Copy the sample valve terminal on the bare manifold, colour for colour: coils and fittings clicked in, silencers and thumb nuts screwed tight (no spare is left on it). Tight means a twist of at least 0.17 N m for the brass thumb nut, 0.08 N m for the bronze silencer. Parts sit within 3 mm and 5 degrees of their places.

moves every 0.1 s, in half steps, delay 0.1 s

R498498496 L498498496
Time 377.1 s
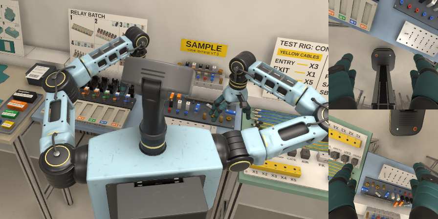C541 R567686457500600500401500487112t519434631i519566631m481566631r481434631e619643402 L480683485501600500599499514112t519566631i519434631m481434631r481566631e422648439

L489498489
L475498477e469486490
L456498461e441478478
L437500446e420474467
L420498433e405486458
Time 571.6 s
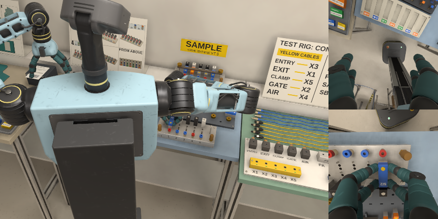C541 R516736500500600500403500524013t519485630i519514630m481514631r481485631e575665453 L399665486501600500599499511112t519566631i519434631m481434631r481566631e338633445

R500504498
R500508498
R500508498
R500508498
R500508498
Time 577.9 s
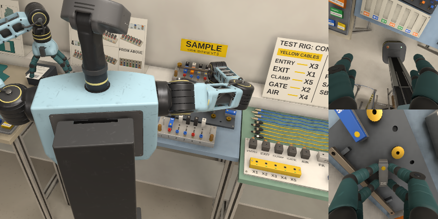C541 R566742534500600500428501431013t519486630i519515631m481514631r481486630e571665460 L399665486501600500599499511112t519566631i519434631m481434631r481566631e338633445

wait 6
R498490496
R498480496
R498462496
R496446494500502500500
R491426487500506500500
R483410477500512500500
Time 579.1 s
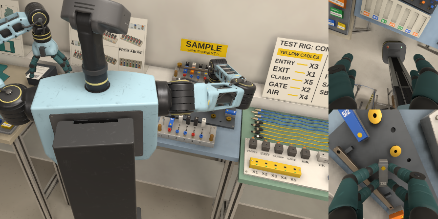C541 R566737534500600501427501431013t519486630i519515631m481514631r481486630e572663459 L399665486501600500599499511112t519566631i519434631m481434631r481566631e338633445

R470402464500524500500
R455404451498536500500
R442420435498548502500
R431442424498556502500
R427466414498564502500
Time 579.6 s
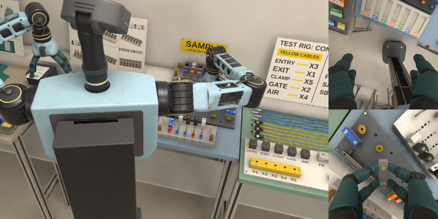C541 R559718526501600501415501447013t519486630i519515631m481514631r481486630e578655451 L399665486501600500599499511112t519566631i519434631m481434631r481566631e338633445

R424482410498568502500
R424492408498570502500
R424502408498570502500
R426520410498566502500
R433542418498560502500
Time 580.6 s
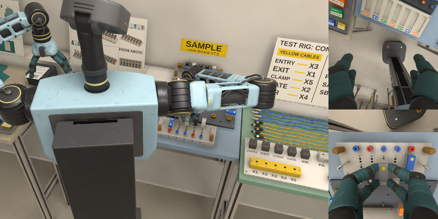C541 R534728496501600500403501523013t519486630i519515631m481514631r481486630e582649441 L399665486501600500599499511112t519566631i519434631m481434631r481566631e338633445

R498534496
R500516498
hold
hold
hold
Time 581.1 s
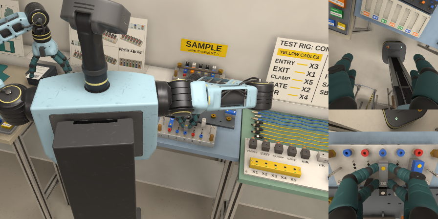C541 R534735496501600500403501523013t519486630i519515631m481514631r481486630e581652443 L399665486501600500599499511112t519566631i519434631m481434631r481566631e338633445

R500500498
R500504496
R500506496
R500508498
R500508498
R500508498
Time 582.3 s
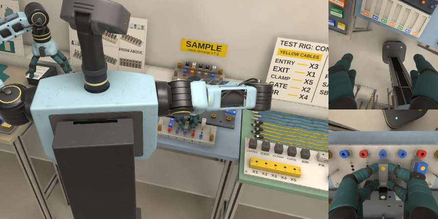C541 R534738496501600500403501523013t519486630i519514631m481514631r481486630e581653443 L399665486501600500599499511112t519566631i519434631m481434631r481566631e338633445

Rt500503499i500495498m500495498r500505498
Rt500499500i500501500m500501500r500499500
R500500496t500497500i500503500m500503500r500497500
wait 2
Ri500501500m500502500
R500498498t500499500i500501500r500499500
R500496498i500501500
R500490498t500499500i500501500m500501500
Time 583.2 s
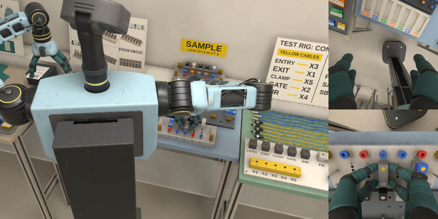C541 R534738495501600500403501523019t519482630i519518631m481518631r481482630e581653443 L399665486501600500599499511112t519566631i519434631m481434631r481566631e338633445

R500478498
R500456498
R504440502500498500500i500501500
R527438516500480500500
R554448533500458500500t500499500m500501500r500499500
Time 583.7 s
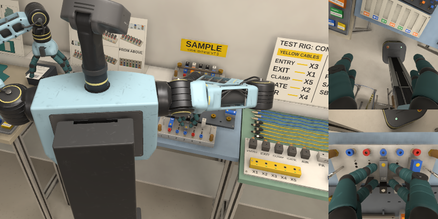C541 R534732496501600500403501523021t519481631i519519631m481519631r481481631e582650442 L399665486501600500599499511112t519566631i519434631m481434631r481566631e338633445

R583468549500436500500
R602486558500422500500i500501500
R610496560500416500500r500499500
R612498559500412500500t500499500m500501500
R612498557502412500500
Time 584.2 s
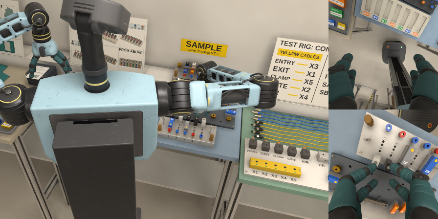C541 R551725506500600500402500478023t519480631i519520631m481520631r481481631e582646440 L399665486501600500599499511112t519566631i519434631m481434631r481566631e338633445

R612498557502412498500r500499500
R612500557502414498500
R610506558502414498500
R603520552502420498500
R593536545502428498500i500501500e477540547
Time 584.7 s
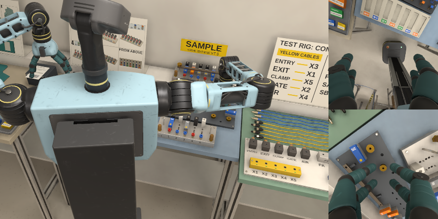C541 R575725519499600500436499423025t519480631i519520631m481521631r481479631e581651444 L399665486501600500599499511112t519566631i519434631m481434631r481566631e338633445

R568552530502448496500e479534543
R541560518502468496500
R518554507502484496500
R506540500
R502522498
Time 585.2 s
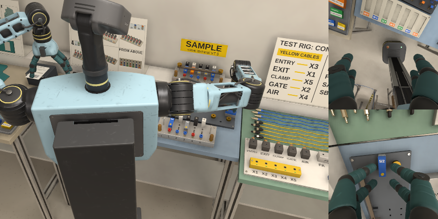C541 R589736526499600500468499405026t519480631i519521631m481521631r481479631e577659453 L399665486501600500599499511112t519566631i519434631m481434631r481566631e338633445

hold
hold
hold
hold
R500504498
R502510498
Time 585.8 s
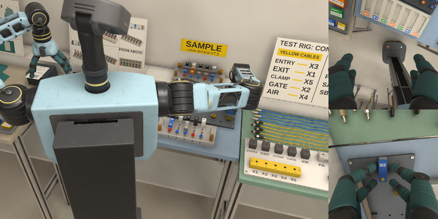C541 R589739526500600500469500405026t519480631i519521631m481521631r481479631e576660453 L399665486501600500599499511112t519566631i519434631m481434631r481566631e338633445

R502514498
R502514498
R500510498
R498506498
R498502498
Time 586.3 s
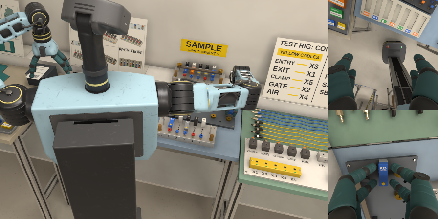C541 R590742526500600500469500405026t519480631i519521631m481521631r481479631e575661454 L399665486501600500599499511112t519566631i519434631m481434631r481566631e338633445

hold
hold
Rt500504500i500495500m500495500r500504500
hold
R500500498
Rt500504500i500495500m500495500r500504500
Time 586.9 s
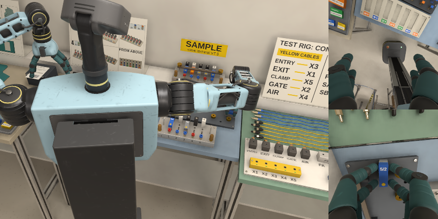C541 R590742526500600500469500405019t519483631i519517631m481517631r481482631e575661454 L399665486501600500599499511112t519566631i519434631m481434631r481566631e338633445

Ri500495500m500495500r500504500
Rt500499500i500501500m500500501r500504500
R498498498t500503499i500494498m500493498r500506498
Rt500508497i500486494m500486494r500513495
Rt500512495i500480491m500480490r500519491
Ri500482492m500481491
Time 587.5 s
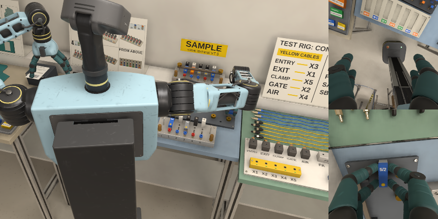C541 R590742526500600500469500405014t519485630i519514631m481514631r481485631e575662455 L399665486501600500599499511112t519566631i519434631m481434631r481566631e338633445

hold
hold
R498488496
R498478496
R498460496502498500500
R494444494500496500500
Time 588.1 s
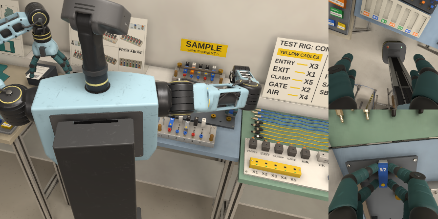C541 R590741526500600500469500405013t519485630i519514630m481514631r481485630e576661454 L399665486501600500599499511112t519566631i519434631m481434631r481566631e338633445

R487422489500488500500
R477406481500478500500
R462400466500460500500
R445402453500442500500
R428416436498422502500
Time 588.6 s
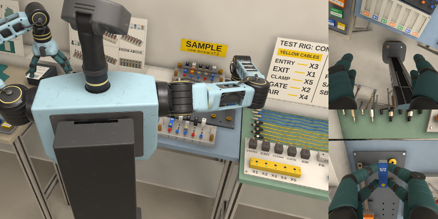C541 R587725523501600501480501402013t519486630i519514630m481514631r481485630e580653448 L399665486501600500599499511112t519566631i519434631m481434631r481566631e338633445

R415432427498404502500
R407456417498392502500
R405474414498384500500
R407490411498382502500
R411502415496382502500
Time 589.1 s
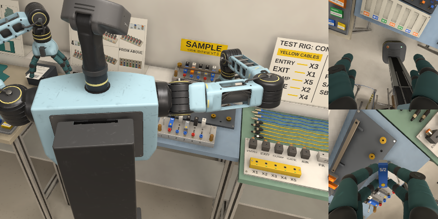C541 R569712508501600502548501412013t519486630i519514630m481514631r481485630e583640434 L399665486501600500599499511112t519566631i519434631m481434631r481566631e338633445

R417528421496390502500
R428554430498404502500
R449578449498432502500
R470590470498460502500
R487588485
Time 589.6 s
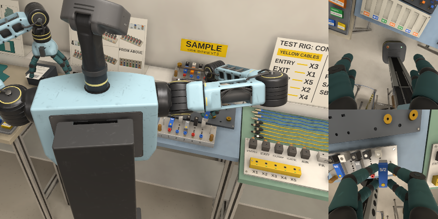C541 R553719492500600501595500469013t519486630i519514630m481514631r481485630e583635428 L398665486501600500599499511112t519566631i519434631m481434631r481566631e338633445

R496574492
R498552496
R498534496
R498516496
hold
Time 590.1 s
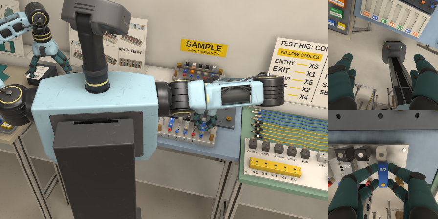C541 R551735491499600500597500476013t519486630i519514630m481514631r481485630e583640433 L399665486501600500599499511112t519566631i519434631m481434631r481566631e338633445

hold
hold
R498502500
R496506502
R496510502
R498510500
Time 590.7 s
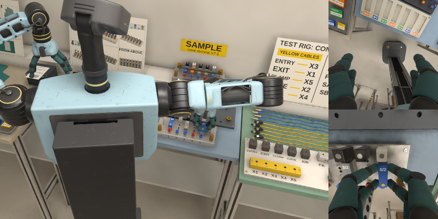C541 R551736491500600500597500476013t519486630i519514630m481514631r481485630e583641434 L399665486501600500599499511112t519566631i519434631m481434631r481566631e338633445

R498510498
R498508498
R498506498
R500504498
R500504498
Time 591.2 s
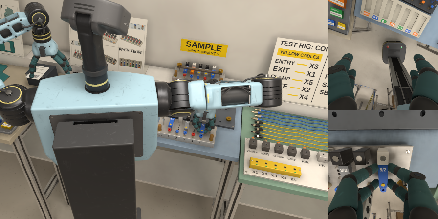C541 R551738491500600500597500476013t519486630i519514630m481514631r481485630e583642435 L399665486501600500599499511112t519566631i519434631m481434631r481566631e338633445

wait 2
R500504498t500508497i500487494m500487494r500514494
Rt500503499i500495498m500495498r500505498
R500502498t500499500i500501500m500501500r500499500
Rt500497500i500502500m500502500r500497500
Ri500502500m500502500r500498500
hold
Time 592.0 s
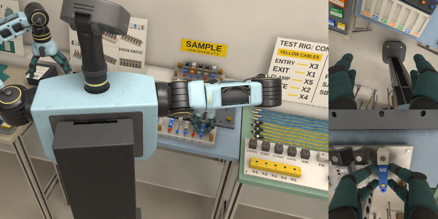C541 R551738491500600500597500476017t519483630i519516631m481516631r481483631e583643435 L399666486501600500599499511112t519566631i519434631m481434631r481566631e338633445

hold
Rt500501500
R498496496
R498488498
R498478498
R500460498i500501500m500501500
R496440500
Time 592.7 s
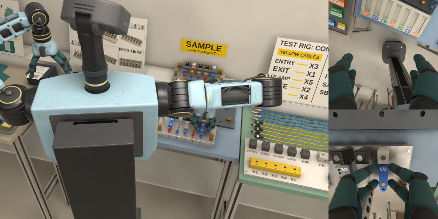C541 R550737491500600500597500476018t519483630i519517630m481517631r481482630e583642434 L399665486501600500599499511112t519566631i519434631m481434631r481566631e338633445

R485424517500508500500t500499500m500502500r500499500
R470418538500520500500t500498501i500501500m500502500r500498500
R448440569500534500500t500497501i500501500
R430466596500546500500
R417490613500554500500i500501500e467602612
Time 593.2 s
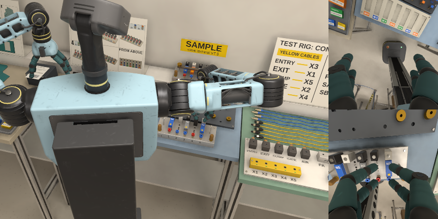C541 R546723497500600500594500467021t519482631i519518631m481519631r481481631e583641435 L399665486501600500599499511112t519566631i519434631m481434631r481566631e338633445

R411498620500558500500t500499500i500502500m500501500r500499500
R409498620502558500500
R411498620502558500500t500499500
R411496620502558500500
R409496620502558498500m500501500r500499500
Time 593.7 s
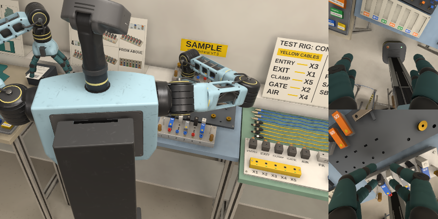C541 R529722523499600499573500432024t519480631i519520631m481520631r481480631e572661460 L399665486501600500599499511112t519566631i519434631m481434631r481566631e338633445

R409500620502558498500
R413510617504556498500
R422534605504550498500
R437558584504540498500
R457574555504528498500
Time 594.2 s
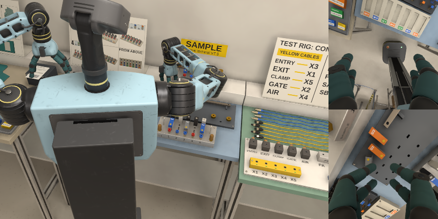C541 R510723549499600499539499408025t519479631i519521631m481521631r481479631e547668481 L398666486501600500599499511112t519566631i519434631m481434631r481566631e338633445

R478574529504516500500
R491560511
R498542502
R502522500
hold
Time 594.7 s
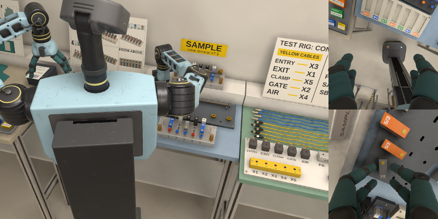C541 R504737557499600499527499404025t519479631i519521631m481521631r481479631e534671486 L398665486501600500599499511112t519566631i519434631m481434631r481566631e338633445

R502502498
hold
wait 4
R502500498
hold
hold
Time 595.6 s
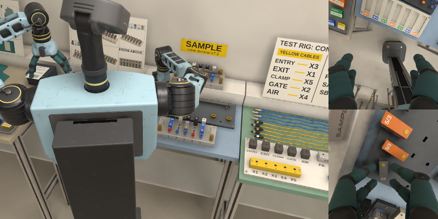C541 R505739557500600500527500404025t519479631i519521631m481521631r481479631e534671486 L398666486501600500599499511112t519566631i519434631m481434631r481566631e338633445

hold
R500504496
R502510496
R502516496
R502516496
R500512496
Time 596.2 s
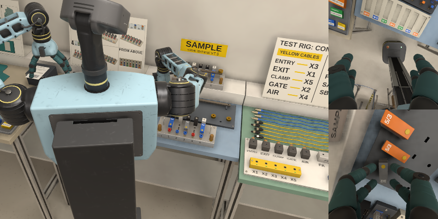C541 R505741557500600500527500404025t519479631i519521631m481521631r481479631e533672486 L398665486501600500599499511112t519566631i519434631m481434631r481566631e338633445

R500508496
hold
hold
hold
Rt500505500i500496500m500495500r500504500
hold
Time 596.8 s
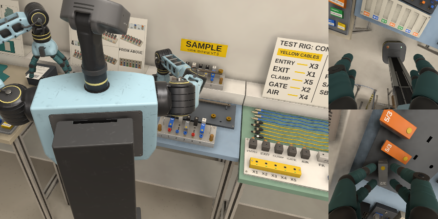C541 R505742557500600500527500404025t519480631i519521631m481521631r481479631e533672486 L398665486501600500599499511112t519566631i519434631m481434631r481566631e338633445

Rt500505500m500495500
Rt500505500i500496500m500495500r500504500
Ri500496500m500495500r500504500
Rt500499500i500501500m500499500
Rt500503499i500495499m500495498r500504499
Rt500509497i500488496m500488495r500511496
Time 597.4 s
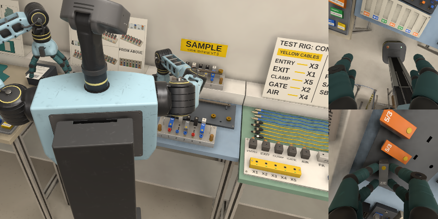C541 R505742557500600500527500404017t519485631i519517631m481516632r481484631e533672486 L398665486501600500599499511112t519566631i519434631m481434631r481566631e338633445

Rt500513494i500481492m500481491r500518492
Rt500513494i500481492m500481491r500518492
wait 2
R502492498t500511495
R502482498
R502464496502502500500
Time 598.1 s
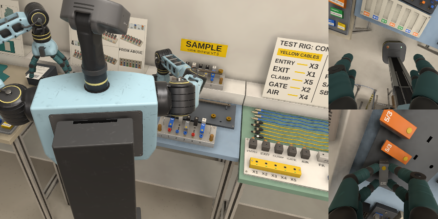C541 R505742557500600500527500404013t519487630i519516631m481514631r481485630e533672486 L398665486501600500599499511112t519566631i519434631m481434631r481566631e338633445

R504444494502504500500
R505422488500510500500
R511406477500518500500
R518402463498534500500
R527408446498550500500
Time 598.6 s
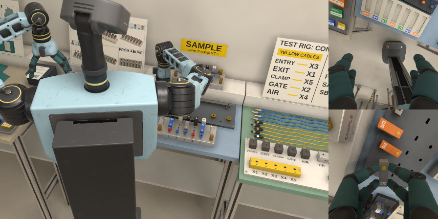C541 R506730555500600501521501402013t519487630i519515631m481514631r481485630e539669485 L398666486501600500599499511112t519566631i519434631m481434631r481566631e338633445

R536422428498568500500
R545440415498582500500
R554460403498594500500
R560476396498602502500
R564490394496604502500
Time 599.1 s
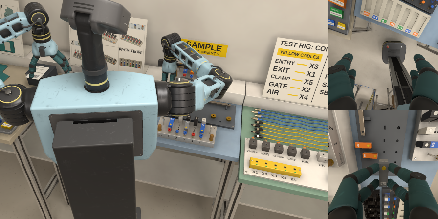C541 R514714541500600502472502404013t519487630i519515631m481514631r481485630e556667476 L398665486501600500599499511112t519566631i519434631m481434631r481566631e338633445

R566496392496606502500
R569500390496606502500
R571502386496606500500
R571500382496606500500
R569502382496604500500
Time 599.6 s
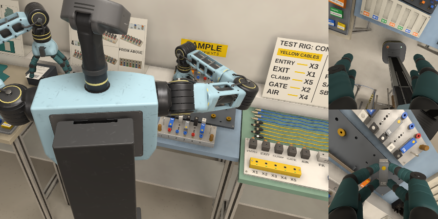C541 R528713518500600502412501452013t519487630i519516631m481514631r481485630e575661455 L399665486501600500599499511112t519566631i519434631m481434631r481566631e338633445

R563518388498598502500
R554540401498586502500
R540568429498560502500
R526586460498534500500
R515588483
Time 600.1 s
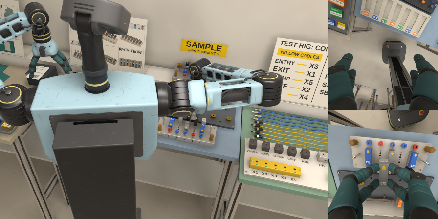C541 R541719495501600501402500518013t519487630i519516631m481514631r481485630e583640436 L399665486501600500599499511112t519566631i519434631m481434631r481566631e338633445

R508578494498504500500
R504556496
R500534496
R498516496t500511496i500481491
hold
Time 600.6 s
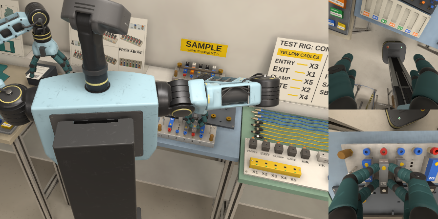C541 R543735494500600500403500524013t519487630i519516631m481514631r481485630e583645438 L399665486501600500599499511112t519566631i519434631m481434631r481566631e338633445

hold
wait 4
R498498498
hold
hold
R498502498500496500500
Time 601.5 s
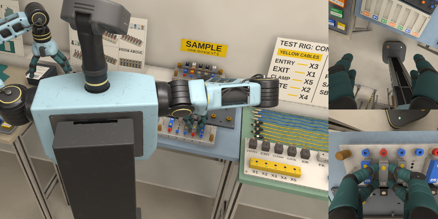C541 R543735493501600500403500524013t519487630i519515630m481514631r481485630e583645438 L399665486501600500599499511112t519566631i519434631m481434631r481566631e338633445

R498504498500492500500
R498506498500492500500
R498508498
R498508498
R498508498
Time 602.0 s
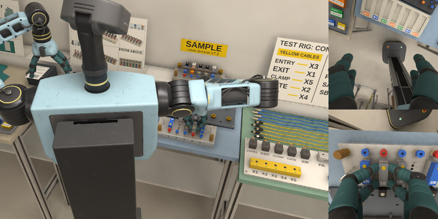C541 R543737494500600500402500520013t519487630i519515630m481514631r481485630e583646438 L399665486501600500599499511112t519566631i519434631m481434631r481566631e338633445

R498506498
R500504498
R500502498
hold
hold
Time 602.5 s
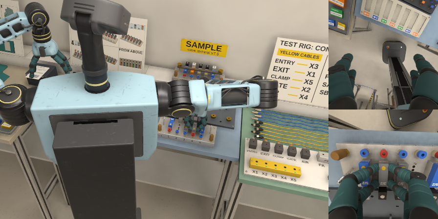C541 R543738494501600500402500520012t519487630i519515630m481514630r481485630e583647439 L399665486501600500599499511112t519566631i519434631m481434631r481566631e338633445

hold
Rt500508497i500486494m500487495r500514494
Rt500503499i500495498m500495498r500505498
R498502498t500499500i500501500m500501500r500499500
Rt500497500i500503500m500503500r500497500
Rt500497500m500503500
hold
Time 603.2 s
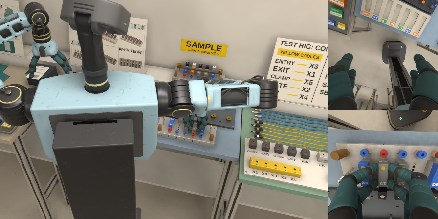C541 R543738494500600500402500520016t519484630i519516630m481515630r481483631e583647439 L399665486501600500599499511112t519566631i519434631m481434631r481566631e338633445

Rr500499500
Ri500503500r500499500
R500498498i500503501m500504501
R500492498t500498500i500504501r500499500
R500482498m500504501
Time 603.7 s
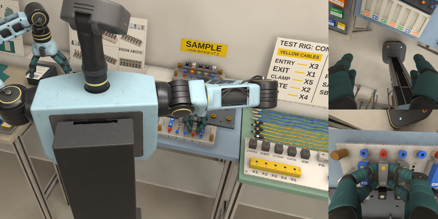C541 R543738494500600500402500520018t519483630i519518630m481516630r481482630e583647439 L399665486501600500599499511112t519566631i519434631m481434631r481566631e338633445

R500464498i500501500m500502500
R500446500502496500500t500501500i500498500m500499500r500501500
R491436515502476500500t500500501i500498500m500499500
R480438531504450500500t500499500i500499500m500501500r500499500
R465458550504420500500t500498500i500501500
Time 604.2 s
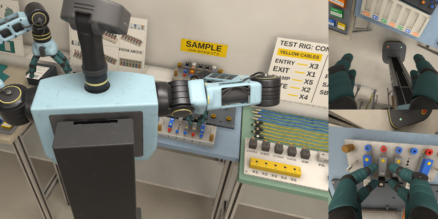C541 R542728495501600501401500512020t519482631i519518631m481518631r481482630e583643437 L399665486501600500599499511112t519566631i519434631m481434631r481566631e338633445

R454478563506398502500
R448492571508386502500
R448496571508382504500
R450498569508382504500
R452498565506382506500e465554556
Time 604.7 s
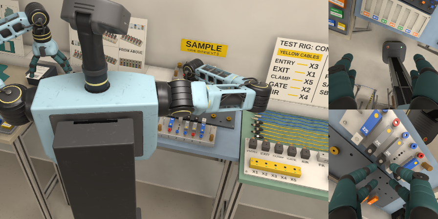C541 R532724510496600504421500439023t519481631i519519631m481520631r481481630e580655445 L399665486501600500599499511112t519566631i519434631m481434631r481566631e338633445

R456498565506380506500
R458496565506380508500t500499500i500501500m500501500r500499500
R462496562504380508500
R464498560502380508500
R468498560500380508500
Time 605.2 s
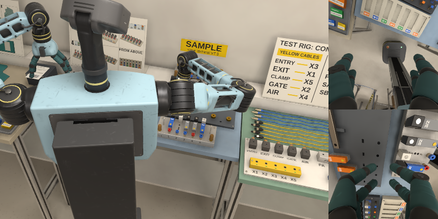C541 R522724524488599500498500400024t519480631i519520631m481520631r481480630e572666458 L399665486501600500599499511112t519566631i519434631m481434631r481566631e338632445

R472498562500380508500
R476500566498382508500
R478506565498382506500
R480524563496390504500
R483544557496402502500
